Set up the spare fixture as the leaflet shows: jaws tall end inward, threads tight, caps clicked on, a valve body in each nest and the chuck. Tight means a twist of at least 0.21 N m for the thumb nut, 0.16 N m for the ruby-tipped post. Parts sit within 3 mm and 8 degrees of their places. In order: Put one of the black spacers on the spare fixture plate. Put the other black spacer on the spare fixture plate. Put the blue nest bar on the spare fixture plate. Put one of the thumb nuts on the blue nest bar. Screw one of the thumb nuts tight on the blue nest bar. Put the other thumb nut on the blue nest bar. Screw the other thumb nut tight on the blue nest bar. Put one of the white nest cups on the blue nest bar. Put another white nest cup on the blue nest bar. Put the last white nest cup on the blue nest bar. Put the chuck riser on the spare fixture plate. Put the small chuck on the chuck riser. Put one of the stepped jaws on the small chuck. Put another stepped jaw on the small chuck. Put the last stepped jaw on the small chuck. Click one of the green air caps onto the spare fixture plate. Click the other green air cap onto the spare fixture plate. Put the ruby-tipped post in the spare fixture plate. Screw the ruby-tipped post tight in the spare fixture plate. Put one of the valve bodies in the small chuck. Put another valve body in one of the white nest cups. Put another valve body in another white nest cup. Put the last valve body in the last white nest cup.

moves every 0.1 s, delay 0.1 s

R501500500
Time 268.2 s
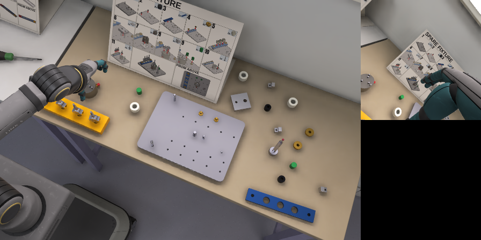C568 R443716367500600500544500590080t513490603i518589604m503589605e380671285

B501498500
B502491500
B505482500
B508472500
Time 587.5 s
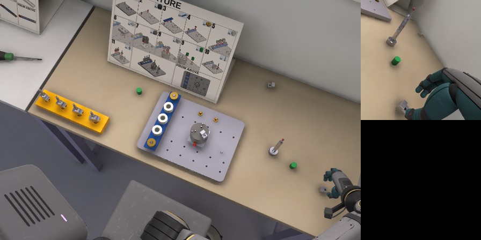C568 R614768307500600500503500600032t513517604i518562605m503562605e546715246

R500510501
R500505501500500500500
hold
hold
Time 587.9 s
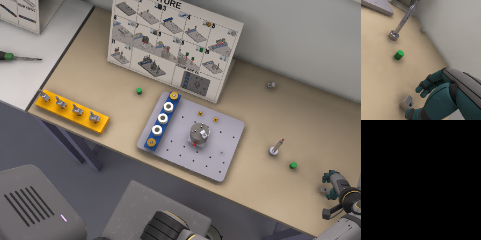C568 R614772307500600500503500600032t513517604i518562605m503562605e547717246

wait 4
R499499501
hold
hold
hold
R499502500
R498505500
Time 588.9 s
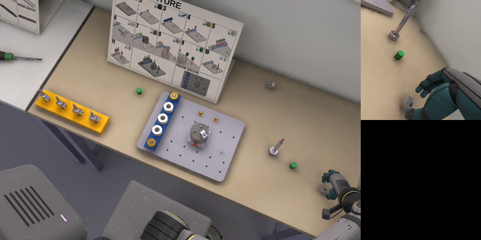C568 R614772307500600500503500600032t513517604i518562605m503562605e547717246

R497509499
R497511499
R498511500
R499509500
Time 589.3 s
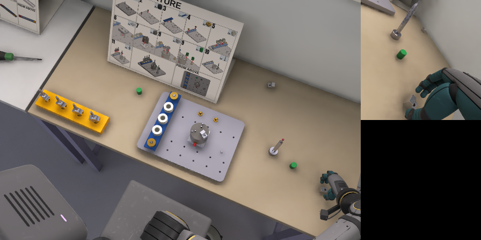C568 R613775307500600500503500600032t513517604i518562605m503562605e547718245

R500507501
R500505500
hold
hold
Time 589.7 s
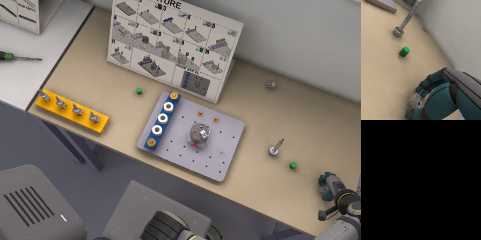C568 R613777307500600500503500600032t513517604i518562605m503562605e547719245

hold
R500500501
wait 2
Rt501510500i500494500m500494500
hold
Rt501510500i500494500m500494500
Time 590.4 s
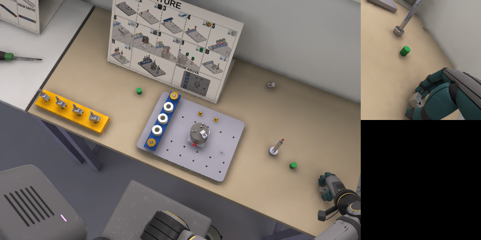C568 R613778307500600500503500600025t513521605i518559606m503559605e547719245

Rt500506500i500495500m500494500
Ri500496500
hold
Rt500503500i500497500
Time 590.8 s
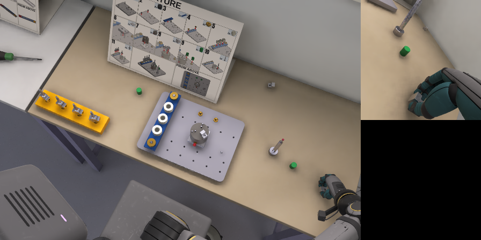C568 R613778307500600500503500600013t514528605i518553606m503553606e547719245

Rt500505499i500497499m500498499
Rt500507498i500496498m500497499
Rt499508498
Rt499508497m501496499
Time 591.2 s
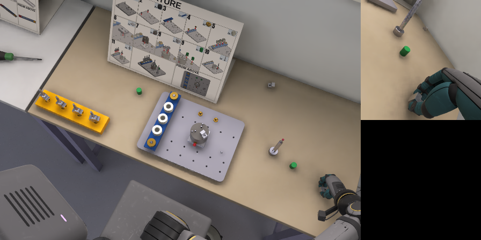C568 R613778307500600500503500600011t514529605i518553605m503553605e547719245

Ri499496499
hold
hold
R499496500
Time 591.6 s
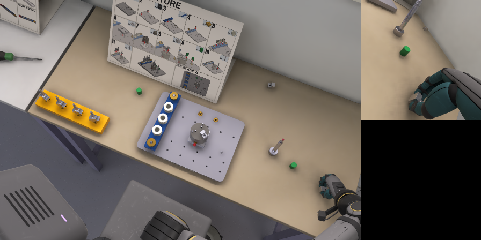C568 R613778307500600500503500600011t513529604i517553605m504553606e547719245

R498492500500499500500
R498485500
R497480500500498500500
R496473501500497500500
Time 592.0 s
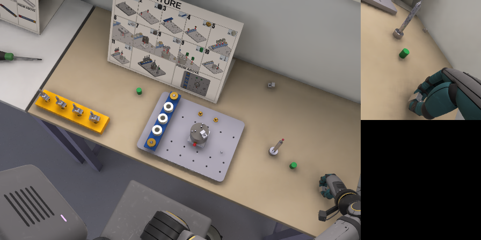C568 R613775306500600500502500600011t513529604i517553605m504553606e547718244

R492469501500495500500
R483467503500492500500
R471468505500489500500
R459474508500486500500
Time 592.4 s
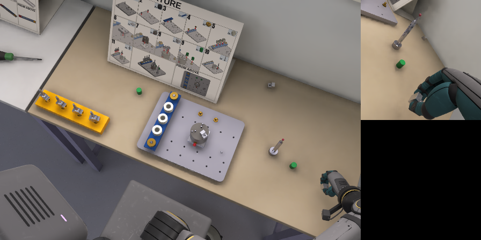C568 R610765307500600500496500600011t513529604i517553605m504553606e545714245

R451479509500484500500
R447483510500483500500
R445485511500482501500
R445486511500482501500e480483492
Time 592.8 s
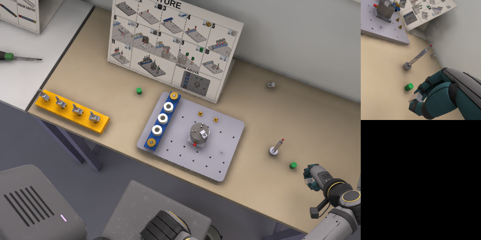C568 R594758309501600500479500598011t513529604i517553605m504553606e539708241

R445486511499481501500
R445486513499481501500
R445487516500481501500
R447489521500481501500
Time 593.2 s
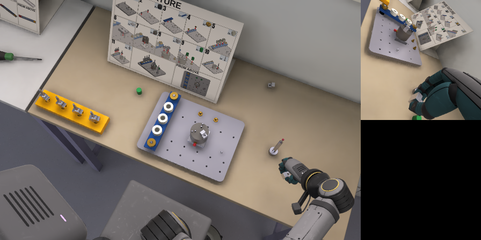C568 R574753314500600500457500590011t513529604i517553605m504552606e531702238

R448491525500481501500
R450492529500481501500
R451493531500481500500
R453493533500481500500
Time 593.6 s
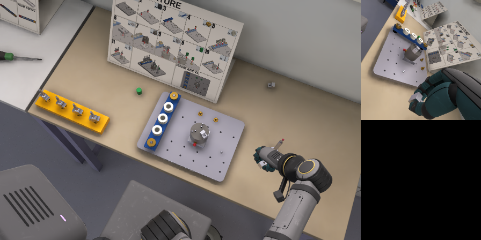C568 R560751321500600500441500581011t513529604i517553605m504552606e530701239

R453493533500481501500
R453493534500481501500
R453493535500481501500
R454495536501481500500
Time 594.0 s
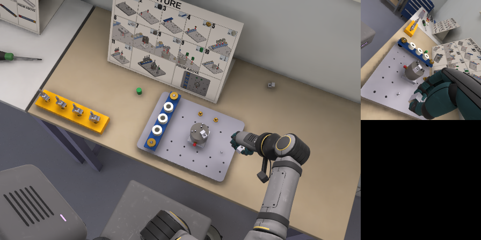C568 R542748333500600499423500564011t513529604i517553605m504552606e534698247

R455497536501482500500
R458501535502483500500
R461504534502484500500
R466507532502486500500
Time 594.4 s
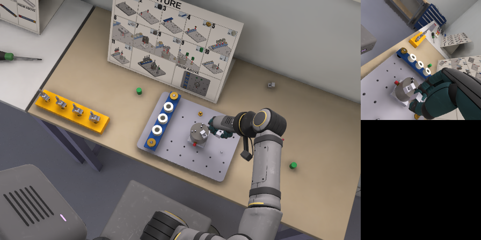C568 R528748344500600501412500548011t513529604i517553605m504552606e537698258

R472509529502489500500
R480513521502492500500
R488517514
R494517506
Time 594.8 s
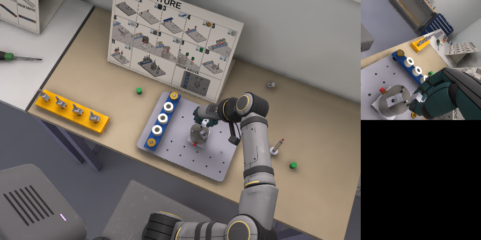C568 R521751352500600502408499538011t513529604i517553605m504552606e539698265

R498514503
R500509501
hold
hold
